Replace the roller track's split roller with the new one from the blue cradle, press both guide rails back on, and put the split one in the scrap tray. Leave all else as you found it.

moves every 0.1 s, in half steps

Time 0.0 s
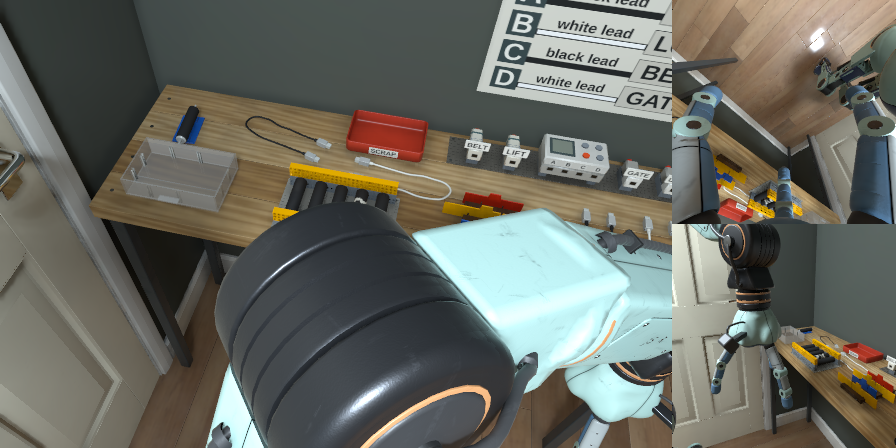C553 R576653308500600501401501488142t500418647i571541647m429541647e505550278

Rt500501500i499500500m501500500
R491502505500510500500t500512500i490494500m510494500
R475504514500524500500
R462504520500532500500t500511499i491495499m509495499
R458504521500536500500t500507499i491495499m509495499
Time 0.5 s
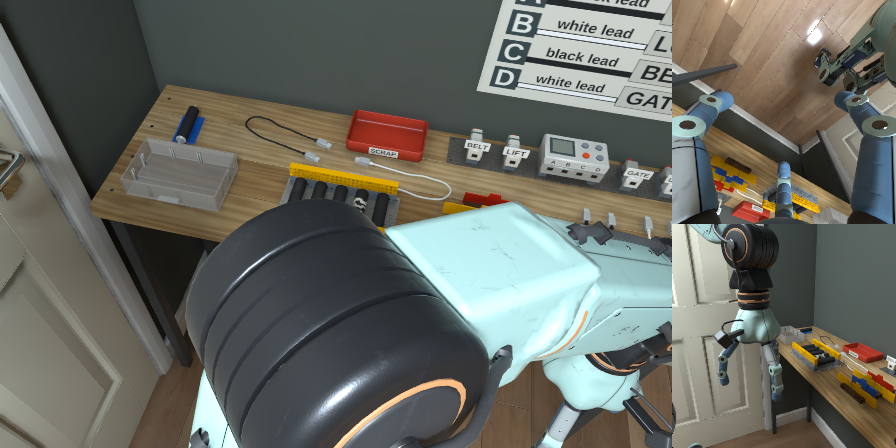C553 R570654311501600501400501506121t500431647i560534647m440534647e502550278

R459504523500538500500t500506500i490495500m510495500
R459506523500538500500t500505500i490494500m510494500
R459506523500536500500t500505500i489494500m511494500
R458506521501536502500t500507500i490494500m510494500
R459504523501536502500t500508500i490494500m510494500
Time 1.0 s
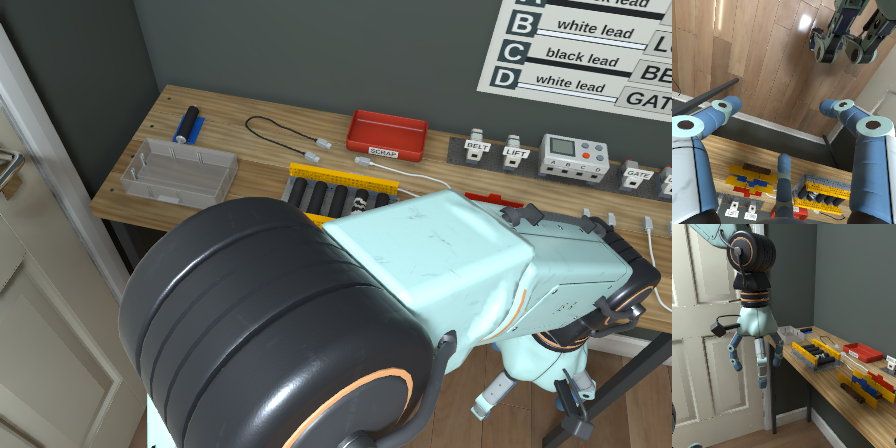C553 R558655317501600500409500541092t500441646i544526647m456526647e496548277

R459504523500538500500t500509500i490494500m510494500
R459504523500538500500t500509500i490494500m510494500
R459506523500538500500t500509500i490494500m510494500
R458506521500538500500t500510500i490494500m510494500
R458504521501536502500t500512500i490494500m510494500
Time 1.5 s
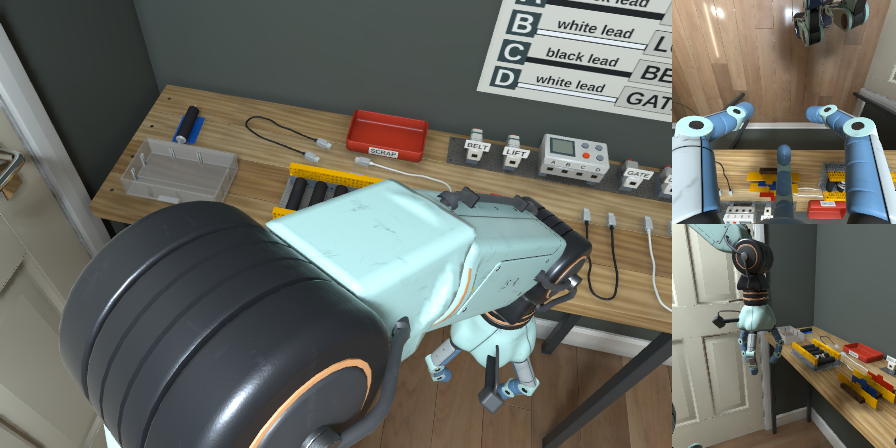C553 R547657323501600500429501570060t500455647i530517647m470517647e492548276

R459504523501536502500t500512500i495497500m504497500
R459506523500538500500t500512500i495497500m505497500
R461506522500538500500t500512500
R459504523502538501500t500504499i492495498m508495498
R458506521502538501500t500515494i478487489m523487489
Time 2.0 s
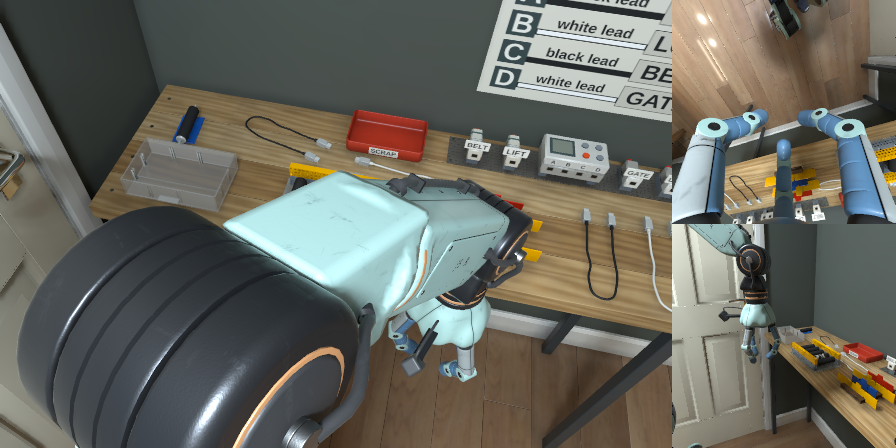C553 R535658329501600500458500591035t500471646i521512646m479512646e489547275

R458506521500536500500t500506498i493496497m507496497
R459506523500536500500t500514495i487493493m513493493
R459504523500538500500t500495504i513507506m487508506
R458506521501538502500
R459508523501538502500
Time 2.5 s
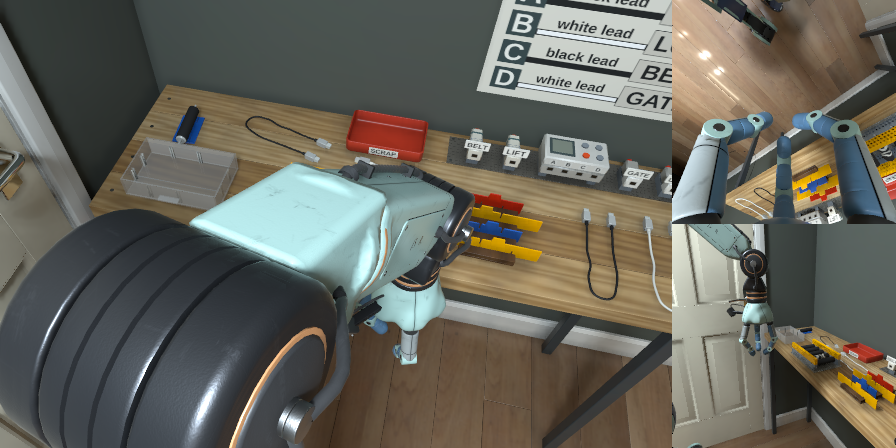C553 R524660335500600500493500600031t500475646i520511646m480512646e487547275

R461510522500536500500
R460514520502536499500t500499500
R462522520502532501500
R464532519501522502500i500501500
R473542514500510500500
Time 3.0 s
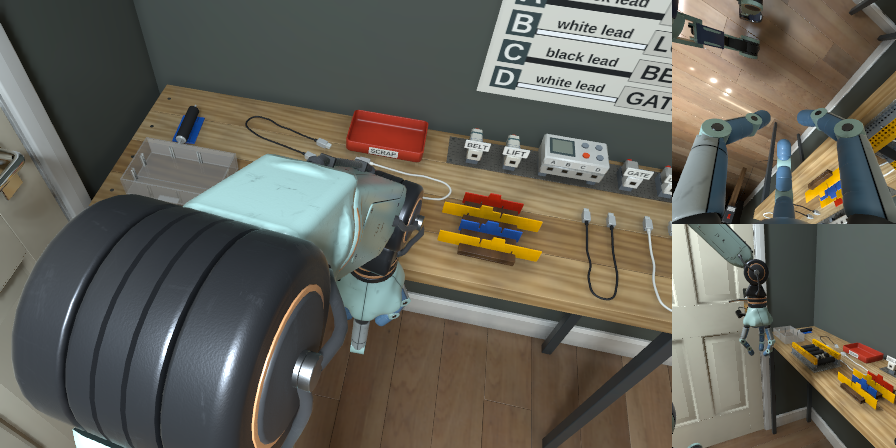C553 R514666341500600500520500598037t500474647i523513647m477513647e487548279

R484548509500504500500
R491538505
hold
R499502498
hold
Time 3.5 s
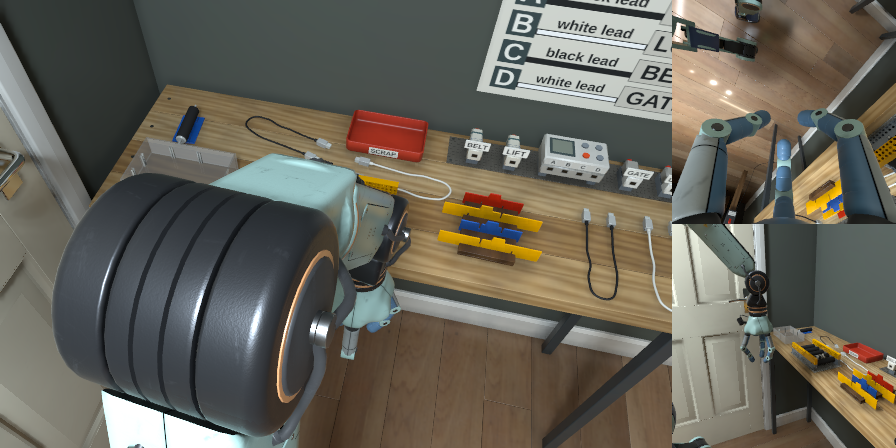C553 R512672342500600500521500598037t500474647i523513647m477513647e488550284

hold
B504500500
B514500500
B527500500
B539500500
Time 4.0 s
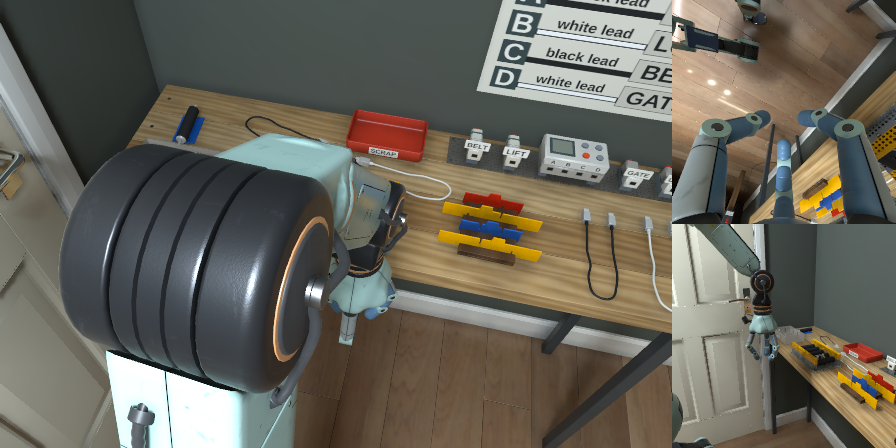C553 R511672349500600500521500598037t500474647i523513647m477513647e487550290

B549500500
R499502504500500500500 B557500500
B560500501
B561500501
B560500500
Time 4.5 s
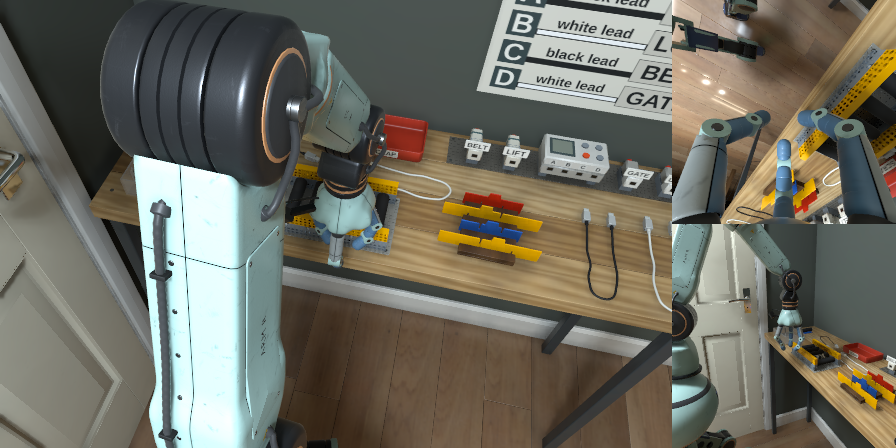C553 R507672381500600500521500598037t500474647i523513647m477513647e484550320

B555500500
B546500500
B536500500
B524500500
B511500500
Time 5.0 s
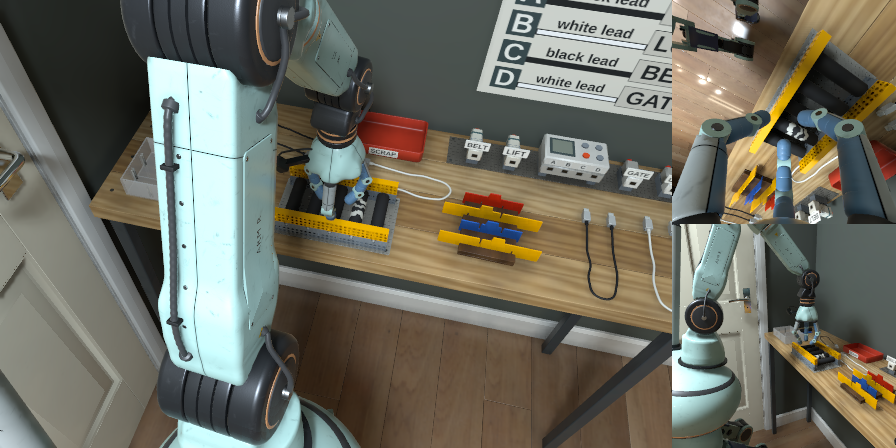C553 R504673402500600500521500598037t500474647i523513647m477513647e481550343

R501498496
hold
hold
hold
hold
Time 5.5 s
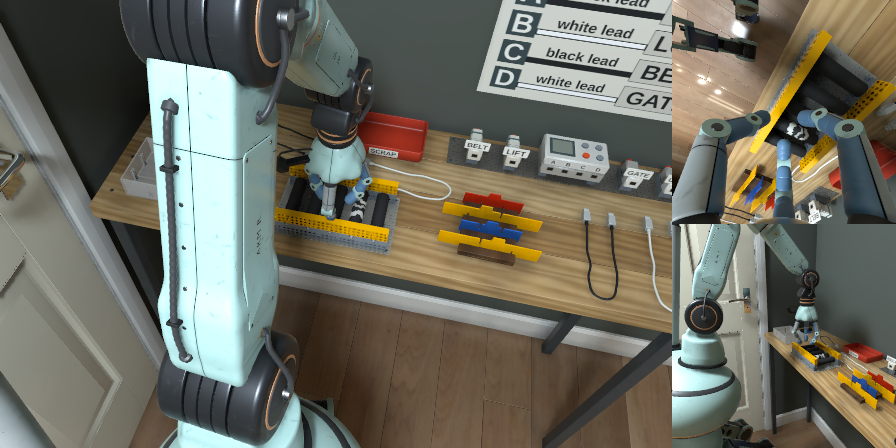C553 R504672401500600500521500598037t500474647i523513647m477513647e480550343

hold
R487512498
R476526497
R479534498
R489540499
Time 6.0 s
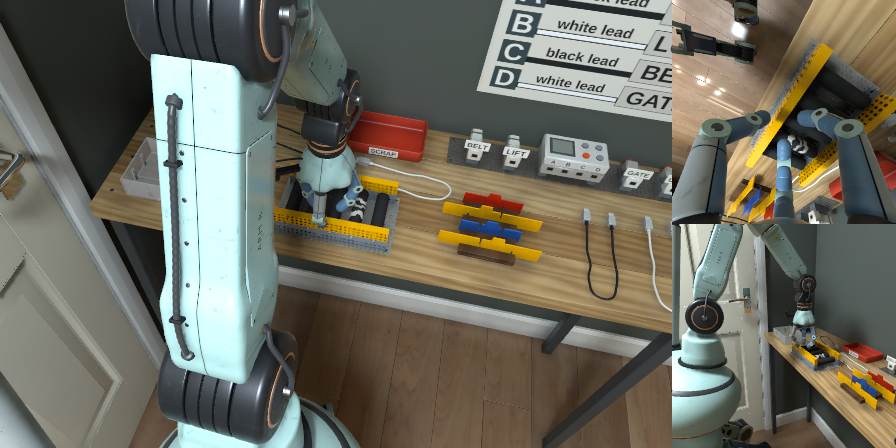C553 R501678401500600500521500598037t500474647i523513647m477513647e480551346

R496536499
R498528499
R499514498
hold
R500500500
hold
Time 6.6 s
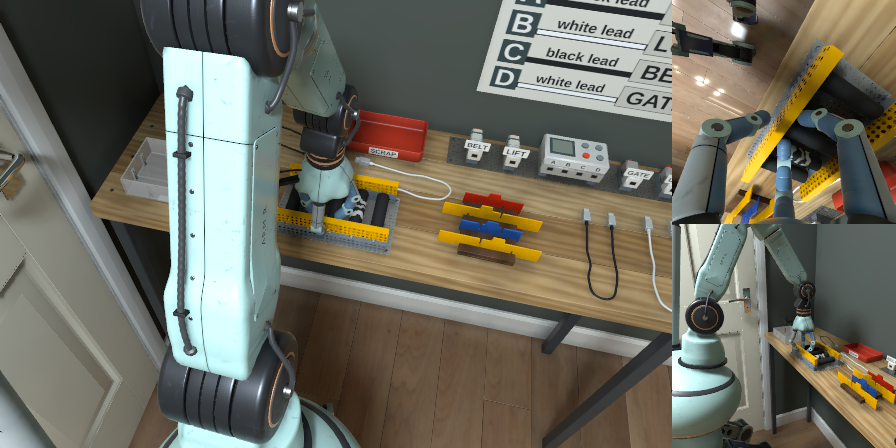C553 R500683401500600500521500598037t500474647i523513647m477513647e482553350

Rt500506500i495497500m505497500
R500502500t500512500i490494500m510494500
Rt500512500i490494500m511494500
R500502500t500504499i496497498m505497498
Rt500513493i482489489m518489489
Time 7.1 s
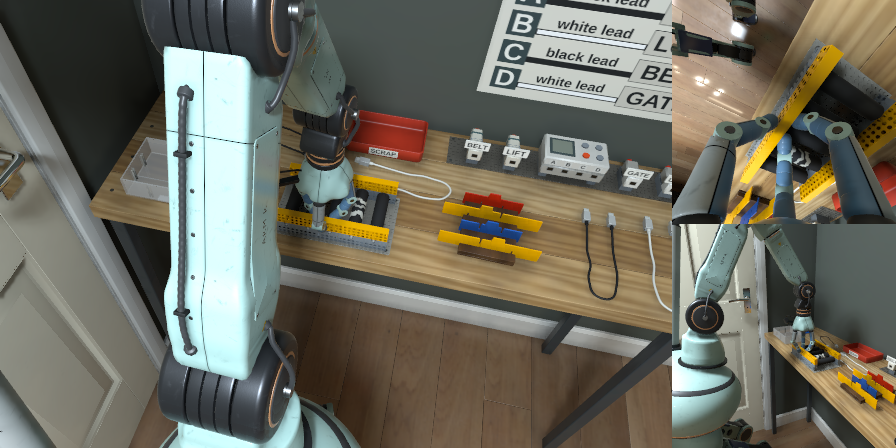C553 R500683401500600500521500598018t500483647i515509647m485509647e482553351

Rt500525483i470482475m530482475
Rt500532477i465478467m534478467
Rt500532477i474479475m525479475
R500496500t500532477
R500486500i476478476m525478475
R500474500m524477475
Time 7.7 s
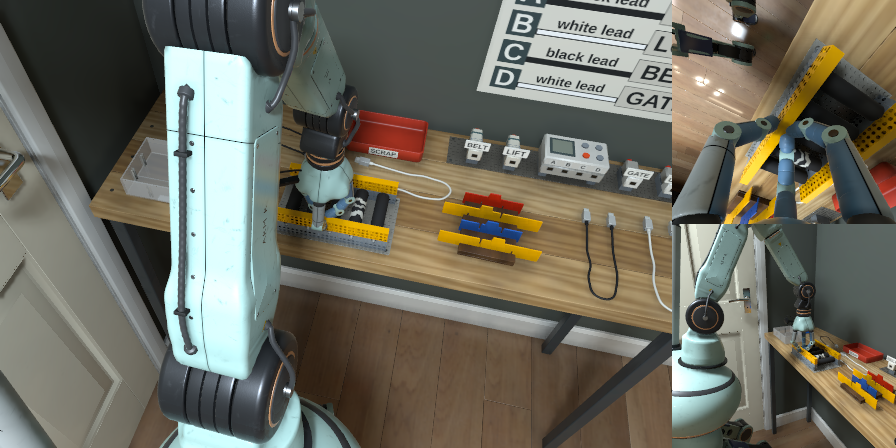C553 R500683401500600500521500598006t500486645i505508642m495507642e481553350

R500470500i473480473m527480473
R499470502
R493466511i472479471m528479471
R484462522t500531478
R467468543
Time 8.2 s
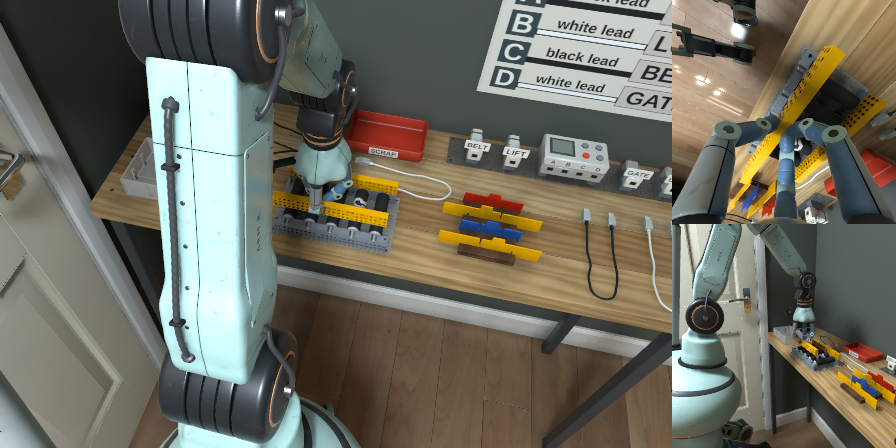C553 R498673403500600500521500598006t500486645i505508642m495508642e479550344

R451480565
R441494576501500502500
R439500581
R437500582
R437500582
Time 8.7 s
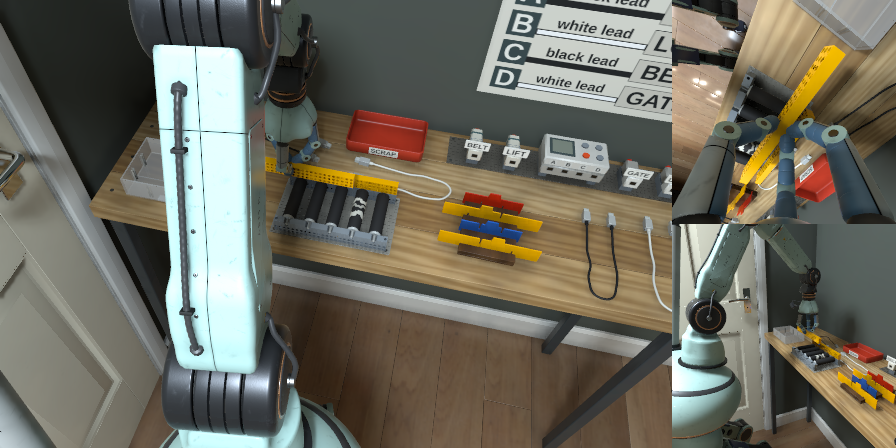C553 R483671423500600500521500598006t500486645i505508642m495508642e477555355

R437502582502498501500
R439504581
R439512581503500503500
R442522578
R449542566
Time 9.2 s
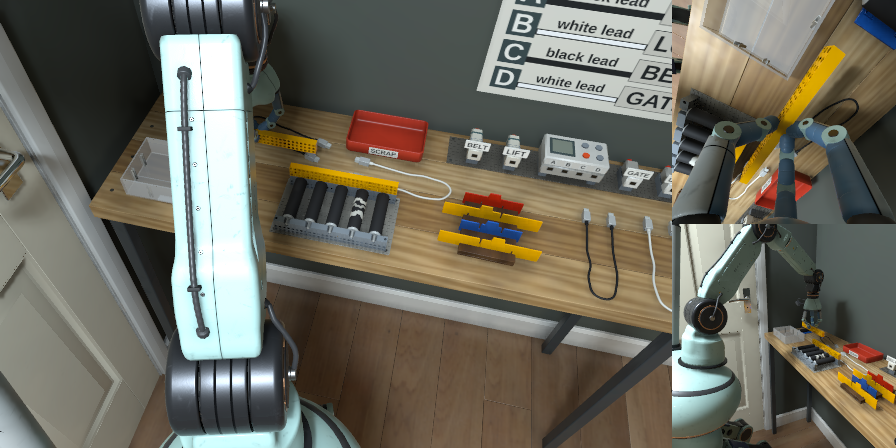C553 R466673445499600500520500598006t500486645i505508642m495508642e472567371

R461558549
R479558529
R493550511
R498528501
R500508500
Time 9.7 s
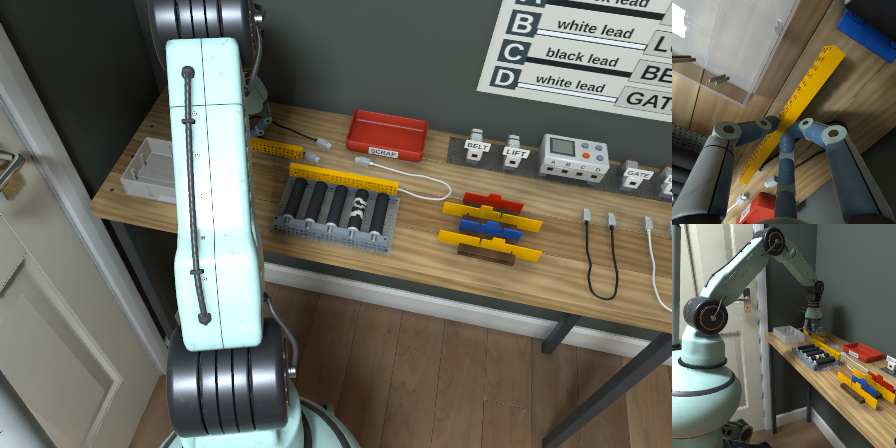C553 R460686453498600501520499598006t500486645i505508642m495508642e469576380

hold
hold
hold
R502512499
R502522501
R501520502
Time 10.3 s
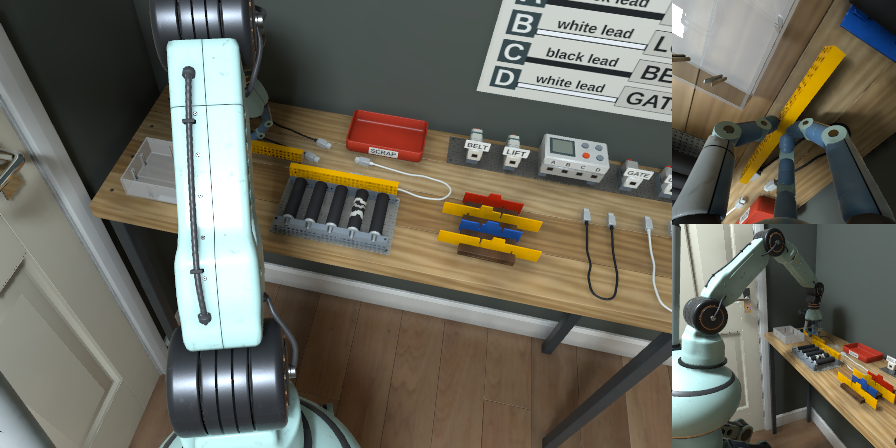C553 R460688453498600501520499598006t500486645i505508642m495508642e469577381

R500516500
Ri473479472
hold
hold
Rt500517491i484488488m516488488
Rt500501500i499500500m501500500
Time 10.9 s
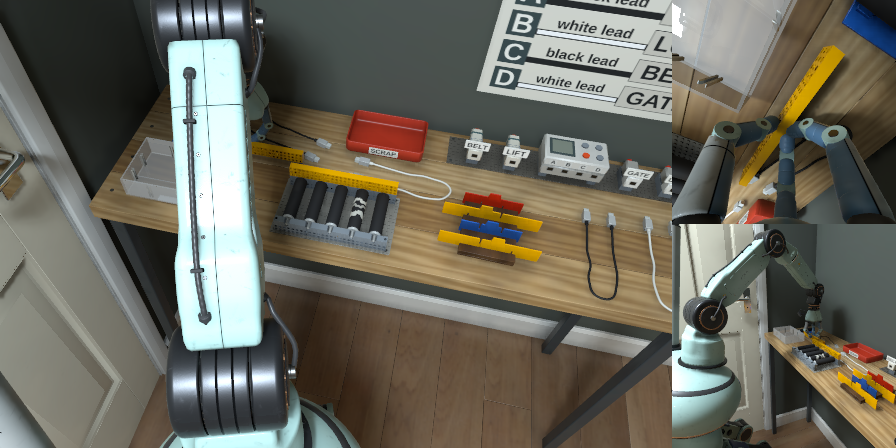C553 R460689453498600502520499598006t500486645i505508642m495508642e469578382

Rt500498500i502501500m498501500
Rt500496500i503502500m497502500
Rt500491500i509504501m491504501
Rt500489501i512504503m488504503
R500500500t500493501i512503503m488503503
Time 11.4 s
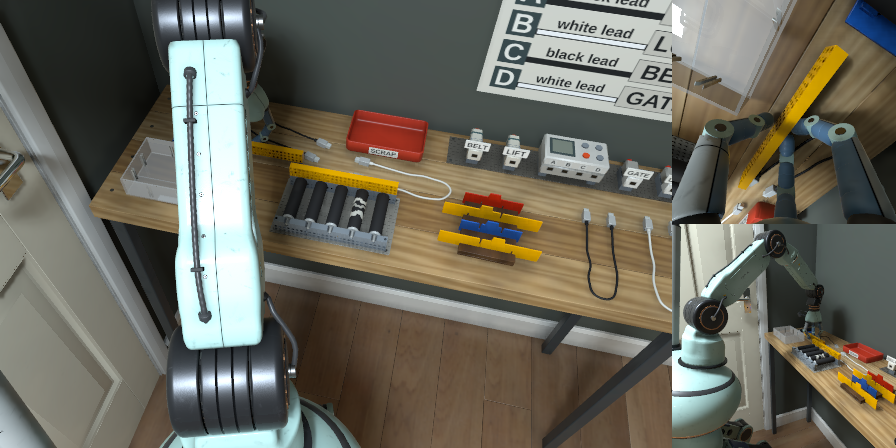C553 R460690453498600501520499598023t500476646i513512644m487512644e469578382

Ri509501503
R500490500m495501502
R500474500i503500501
R504458499
R509446495m499500500
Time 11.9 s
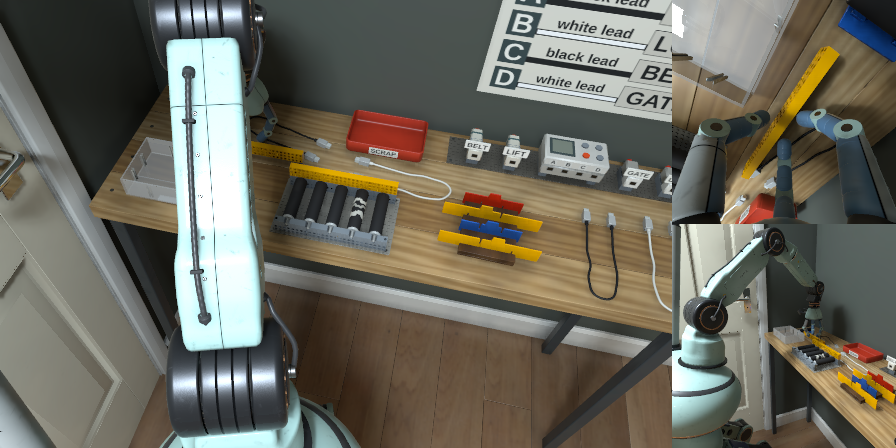C553 R461685453498600501520499598036t500473646i522513646m478513647e469576380

R529446485
R557452468
R579466457
R590482452498500499500
R595494448
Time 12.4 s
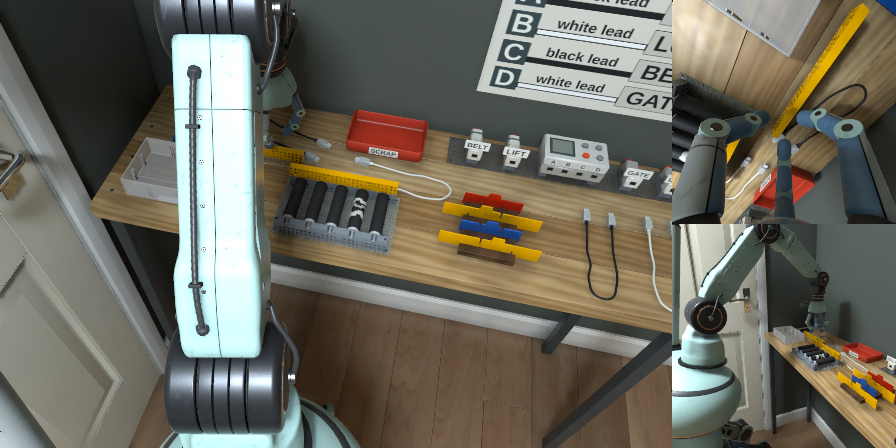C553 R477674444498600501520499598036t500473646i522513646m477513647e476566370

R597500448
R595500448
R588498453497502497500
R575502459
R557506468
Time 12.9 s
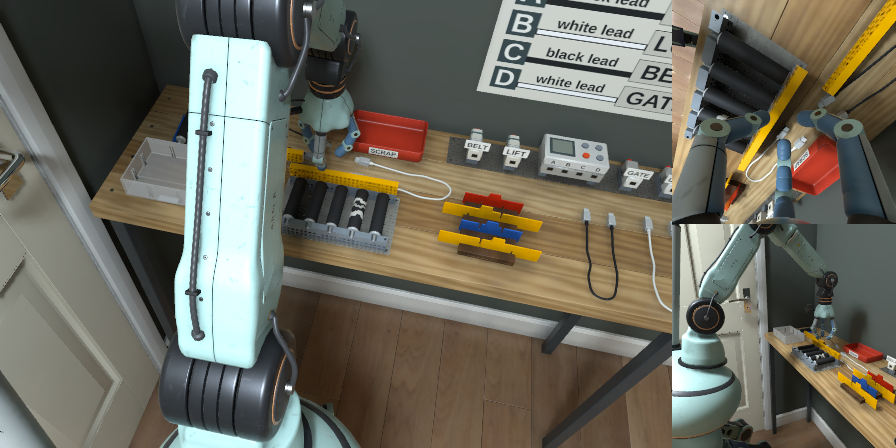C553 R502675431499600500521500598036t500473646i522513646m477513647e484561363

R536506481
hold
hold
hold
R508518498
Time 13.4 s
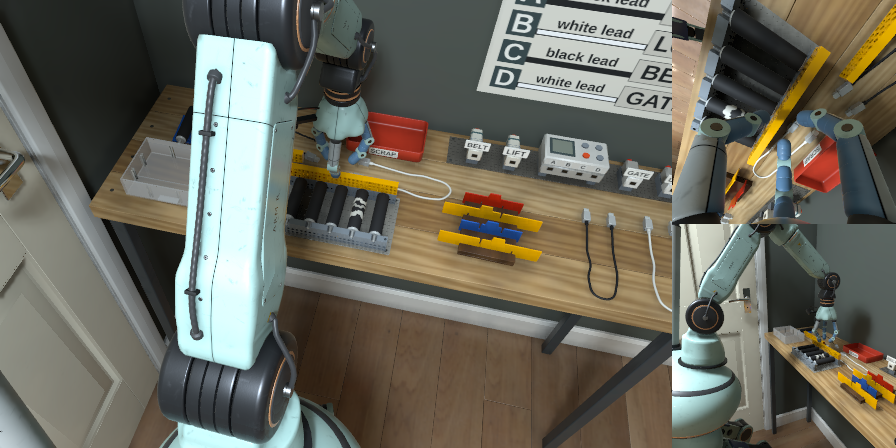C553 R506675428500600500521500598036t500473646i522513646m477513647e485561363

R515534495
R511538497
R504532499
R500520500
hold
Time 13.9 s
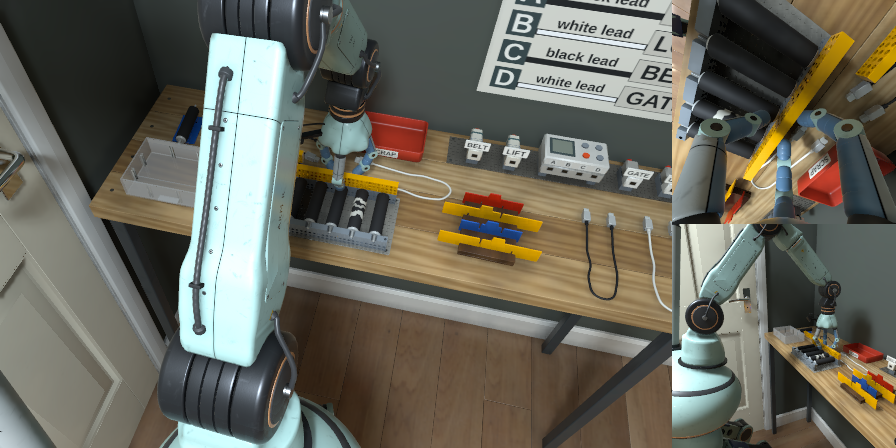C553 R508684428500600500521500598036t500473646i522513646m477513647e487564367

hold
hold
Rt500511500i490494500m510494500
hold
Rt500512500i489494500m511494500
Rt500501498i496497497m504497497
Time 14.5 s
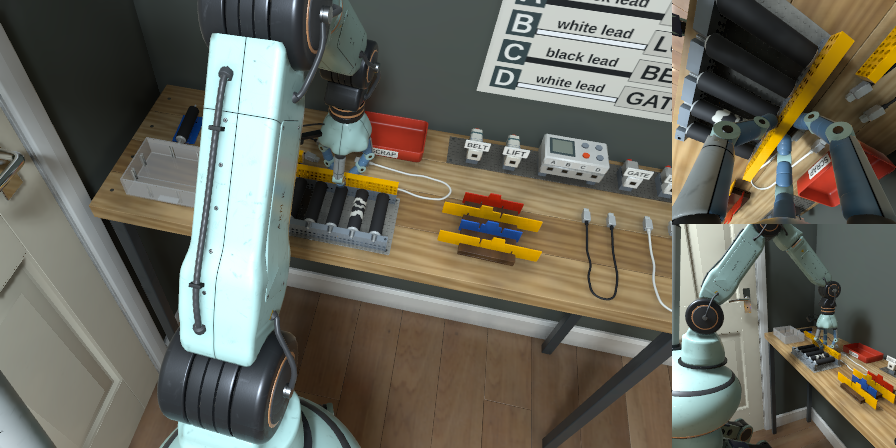C553 R508684428500600500521500598019t500484647i515510648m485510648e487564367

R499500498t500510493i484490488m516490488
Rt500522485i472482475m528482475
Rt500528480i468479469m532479469
Ri476480477m524480477
R499492498t500529481i473480474m527480474
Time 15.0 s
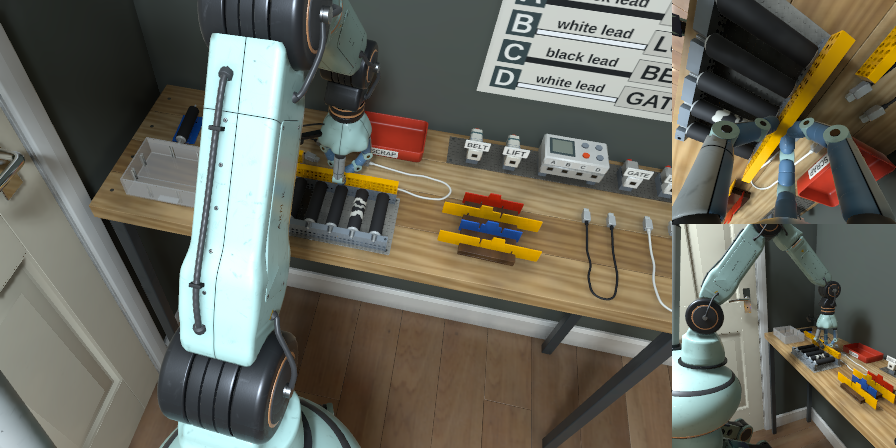C553 R508684428500600500521500598006t500485644i506508641m495508641e487564367

R499482498t500528482
R499474498i473479473
R500470500m527480473
R493466506
R482460516t500528481
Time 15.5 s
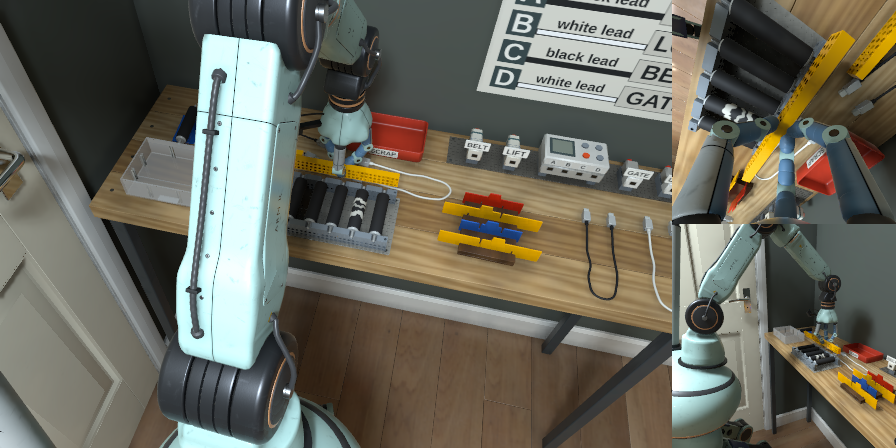C553 R508677428500600500521500598006t500485644i505508642m495508642e486561363

R464464534
R442478551499500498500
R427490564
R421496570
R423500569
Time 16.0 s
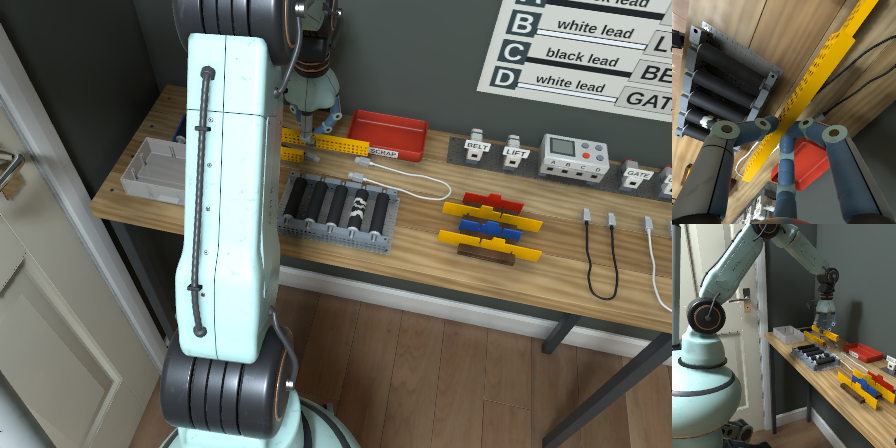C553 R492671442501600499521500598006t500485644i505508642m495507642e481565369

R421502570
R421508570
R420516568500500500500
R429530561
R442550551501500502500
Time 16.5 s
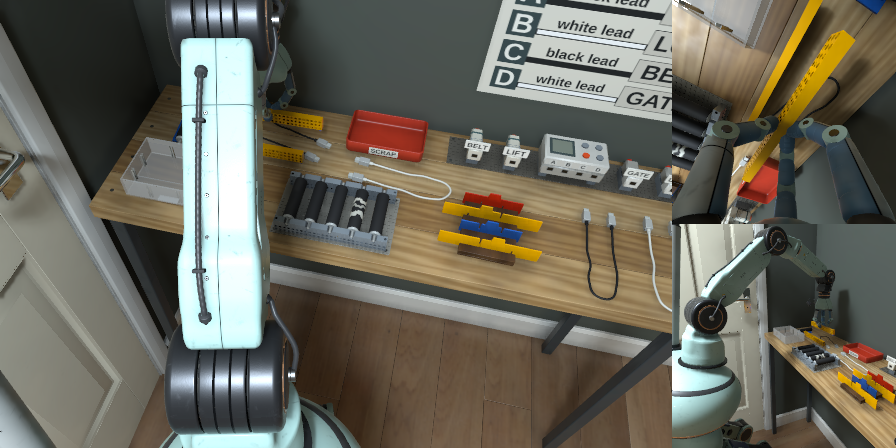C553 R471674460501600498521501598006t500485644i505508642m495507642e473578382

R458560535
R480558518
R493542506
R500520500
hold
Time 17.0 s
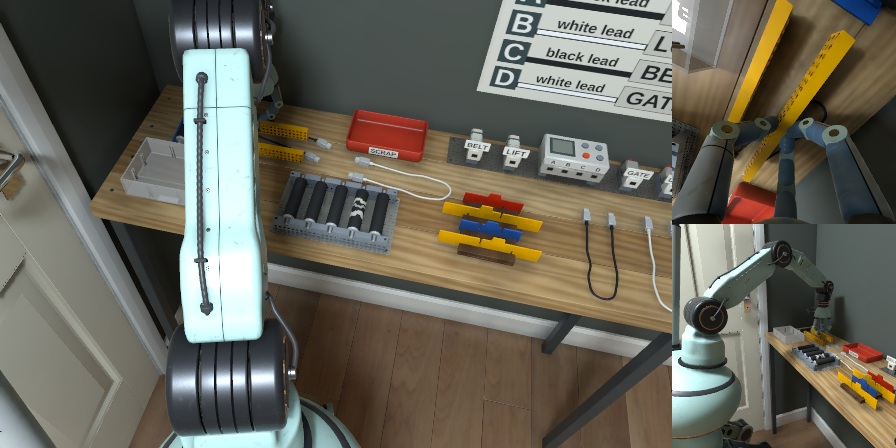C553 R465687465501600498521501598006t500485644i505508642m495507642e470587389

hold
hold
hold
R501510502
R501518502
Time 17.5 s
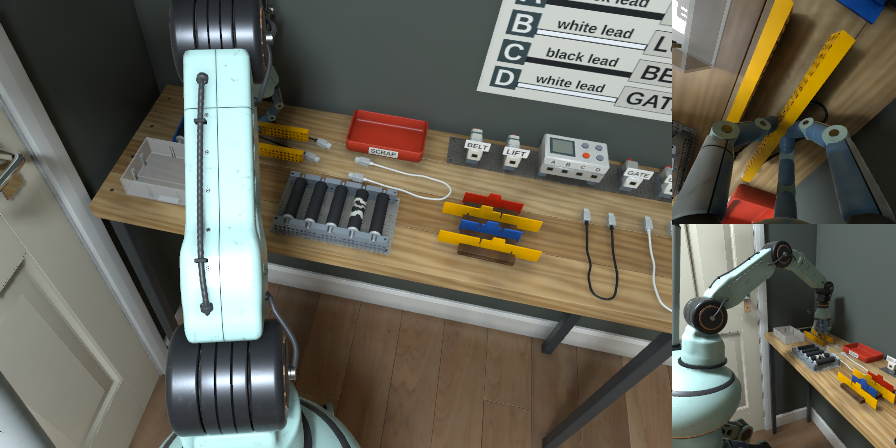C553 R465688465500600499521501598006t500485644i505508642m495507642e470587389

R501518502
R500514500
R500508500
hold
hold
Rt500515492i485489488m515489488
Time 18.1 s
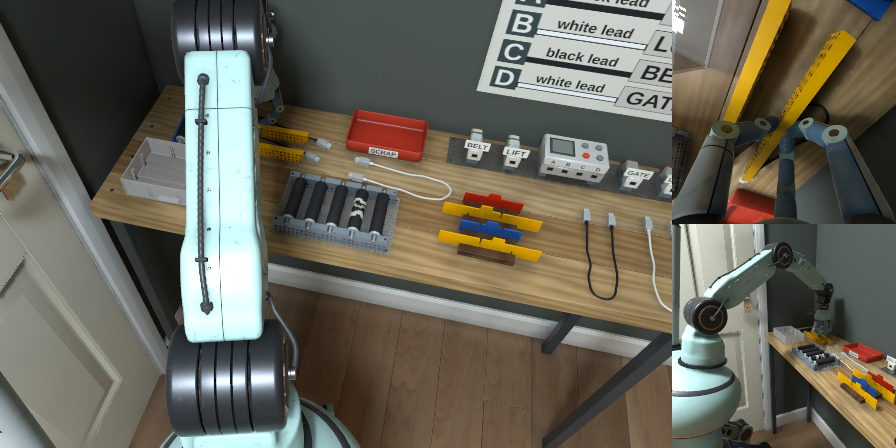C553 R465690466500600499521501598006t500485644i505507642m495507641e470588389

Rt500501500i499500500m501500500
Rt500498500i502501500m498501500
Rt500496500i503502500m497502500
Rt500490501i511505502m489505502
Rt500487501i513505503m487505503
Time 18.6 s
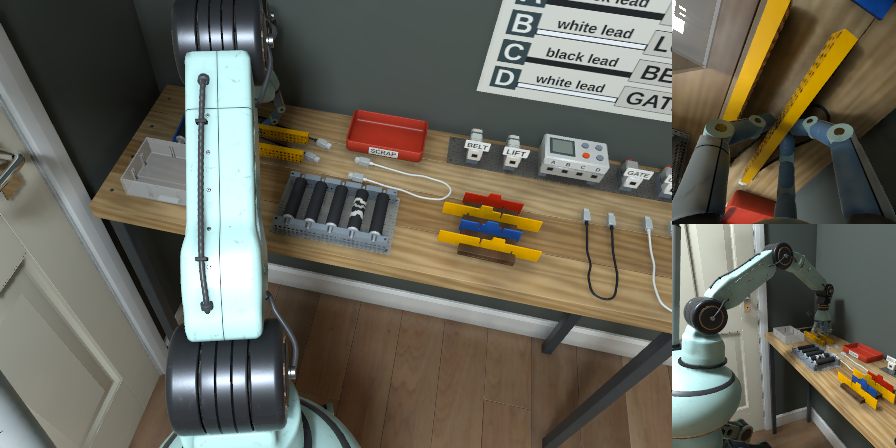C553 R465690466500600499521501598021t500477645i512511643m488511643e470589390

Rt500492502i513504504m487504504
Ri509502503m491502503
R500492500i506501502m494501502
R500476500
R501460498500494500500
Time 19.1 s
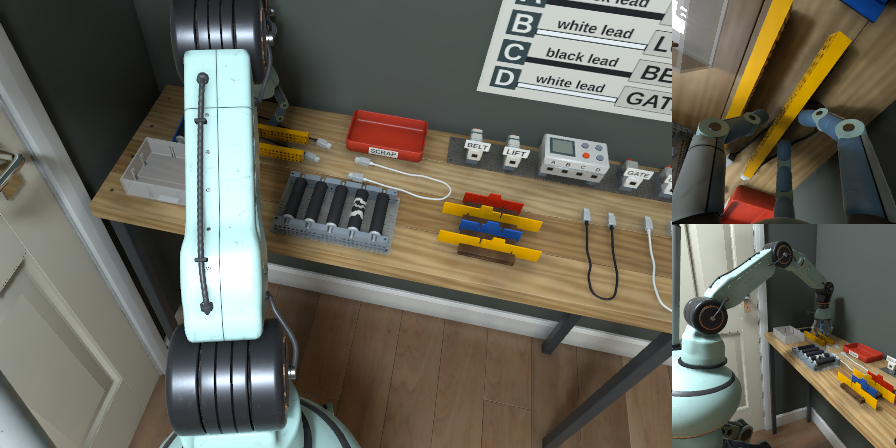C553 R465687466500600499521501598039t500472647i524514647m476514647e470588389

R507450494500482500500
R514450485500474500500
R525456474500468500500
R535466462500464500500
R539478455498464501500
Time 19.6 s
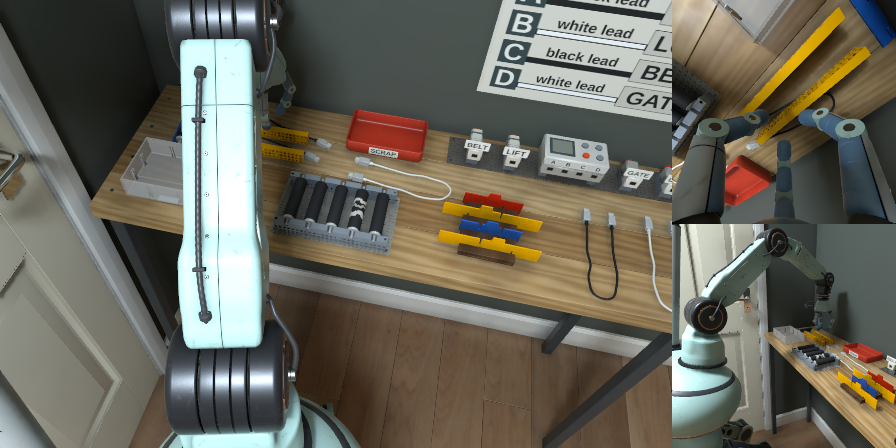C553 R471676459501600500492500600040t500472647i524514647m476514647e473577382

R542488452498466501500
R544496451500466500500
R544498451500464500500
R544498451498464501500
R544500451498464501500
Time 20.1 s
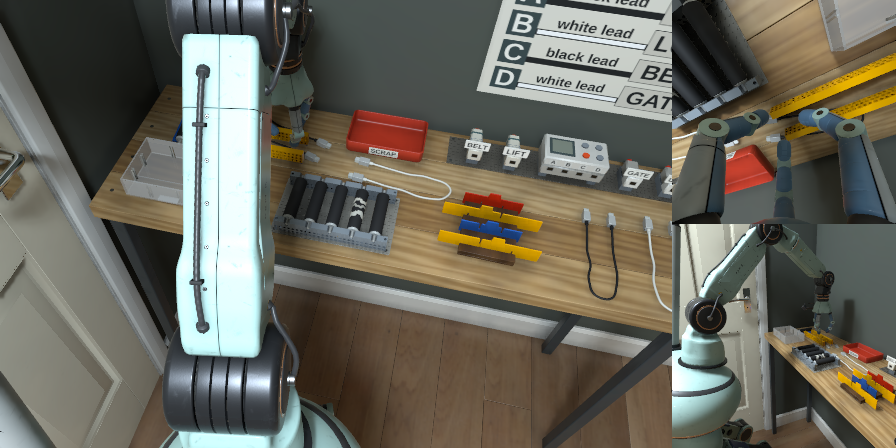C553 R483675445500600500460500592040t500472647i524514647m476514647e477568373

R544500451498466501500
R542498452500466500500
R542500452500464500500
R543500449498464501500
R544500451498464501500
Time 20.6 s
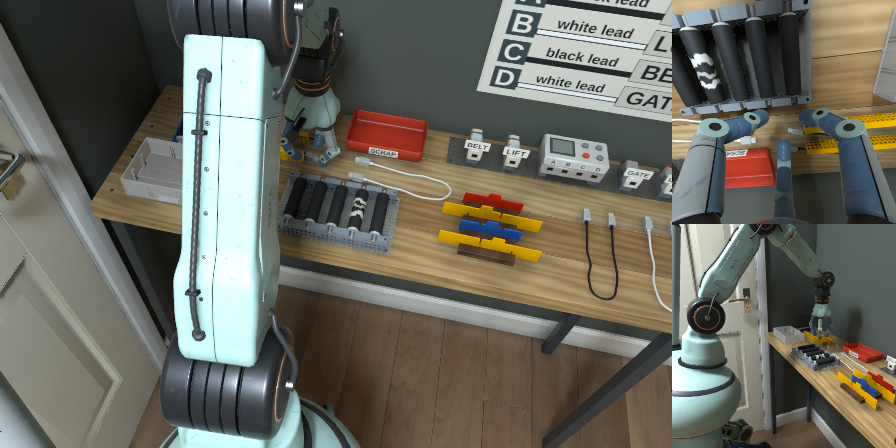C553 R495675432500600500432500573040t500472647i524514647m476514647e481561364

R544500451500464500500
R544500451499464498500
R544498451499466498500
R544500451500466500500
R544504451498464501500
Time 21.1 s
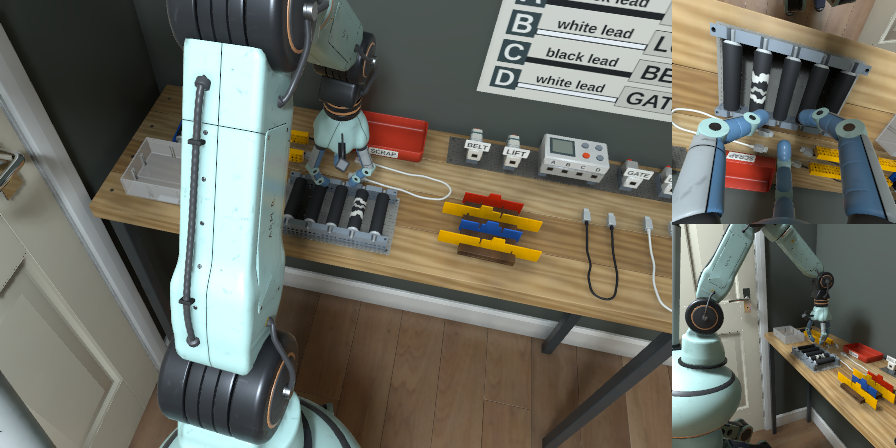C553 R508675418500600501411500546040t500472647i524514647m476514647e484557357

R540512453498464501500
R533522463500466500500
R520536477500470500500
R509534489500480500500
R503516497499490498500
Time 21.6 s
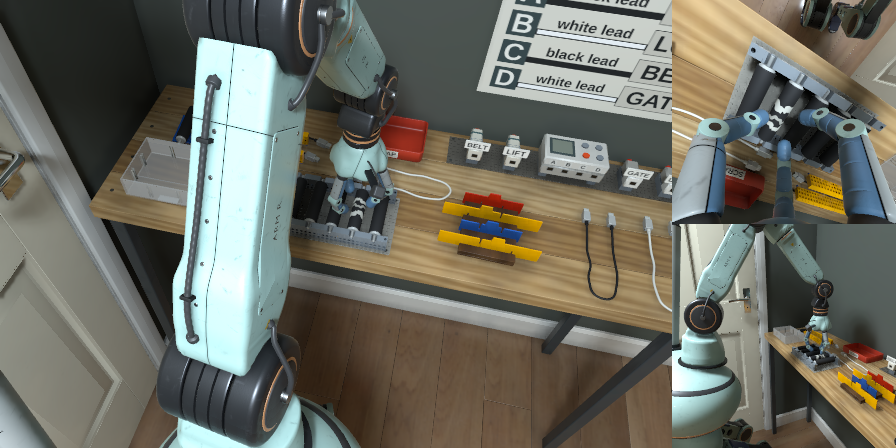C553 R514682411499600500402499522040t500472647i524514647m476514647e487557357

hold
R498500501500500500500
hold
hold
R502518499
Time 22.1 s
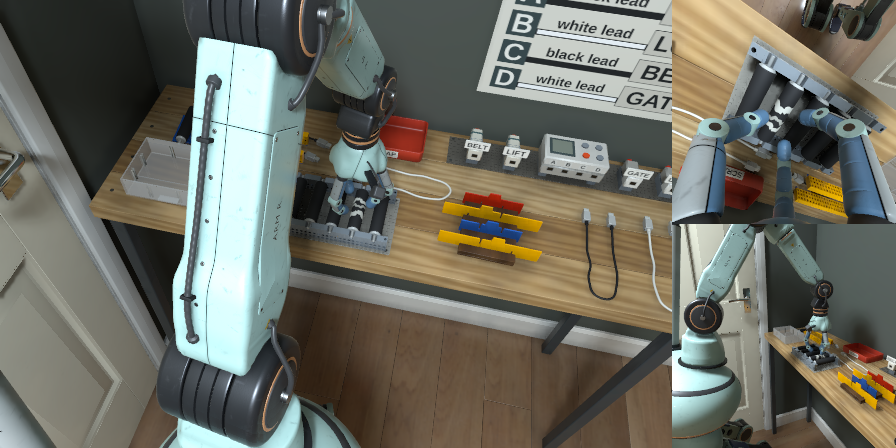C553 R514682411500600500402500521040t500472647i524514647m476514647e487557357

R502536501500502500500
R502538501
R500528500
R500514500t500499500
R500506500
